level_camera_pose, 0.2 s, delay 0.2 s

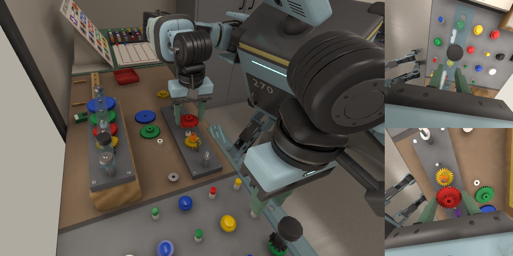R 8 371 460, 0 100 0, -96 0 -27, 58. L 132 286 155, 0 100 -1, -93 0 -38, 29. Base. Camera 458, 3 66 75, 100 -5 0
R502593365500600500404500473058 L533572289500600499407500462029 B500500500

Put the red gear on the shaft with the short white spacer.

R502594365500600500404500473046 L533572289500600500407500462018
